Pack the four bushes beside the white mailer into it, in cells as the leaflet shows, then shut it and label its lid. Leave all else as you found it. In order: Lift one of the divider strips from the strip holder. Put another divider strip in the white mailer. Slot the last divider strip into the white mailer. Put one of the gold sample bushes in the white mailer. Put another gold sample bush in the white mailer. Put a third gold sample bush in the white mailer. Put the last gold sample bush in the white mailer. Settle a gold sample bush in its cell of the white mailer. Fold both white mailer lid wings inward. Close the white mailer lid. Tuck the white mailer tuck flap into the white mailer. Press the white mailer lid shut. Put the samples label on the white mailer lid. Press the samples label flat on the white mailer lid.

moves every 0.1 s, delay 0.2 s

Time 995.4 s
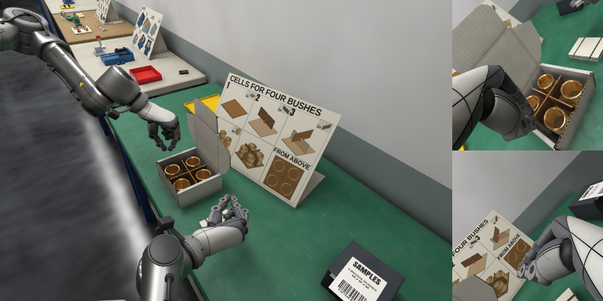C539 R504619351511518598599501488000t517542635i518554635m507547580r489544571e476599218 L454624404501600499400501492000t517460633i518439634m507453581r489457571e354552446

L507505490500480500500e521517490
L506505490501480500500e522518489
L506505490501481500500e523518488
L506505490501481500500e524517487
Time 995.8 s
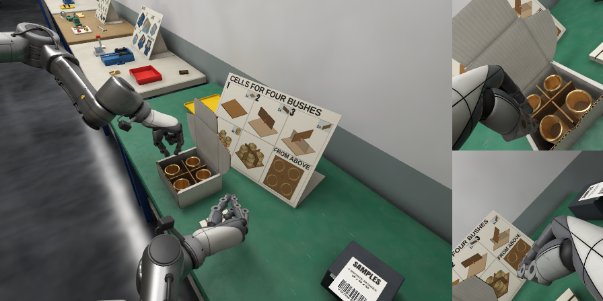C539 R504619350511518598599501488000t517542635i518554635m507547580r489544571e476599218 L458626401501600499407501463002t516463634i517436635m507453581r489457571e360560443

L506505490501481500500e524516486
L506505490501480500500e525516484
L506504490501480500500e525515483
L506504489500481500500e525515481
